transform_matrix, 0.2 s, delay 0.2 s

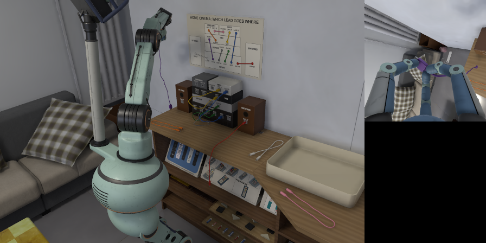R 571 511 521, 32 72 -62, -25 -56 -79, 13, tips 0 -24 145, 7 7 136, -8 7 136. Base. Camera -691 -986 923, 62 64 -45, 69 -72 -7
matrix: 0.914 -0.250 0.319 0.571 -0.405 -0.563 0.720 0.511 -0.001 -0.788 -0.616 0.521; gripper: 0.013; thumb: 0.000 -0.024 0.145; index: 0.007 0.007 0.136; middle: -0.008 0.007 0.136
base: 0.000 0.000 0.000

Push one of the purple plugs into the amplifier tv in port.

gripper: 0.000; thumb: 0.000 -0.005 0.134; index: -0.003 -0.001 0.129; middle: 0.002 -0.002 0.128
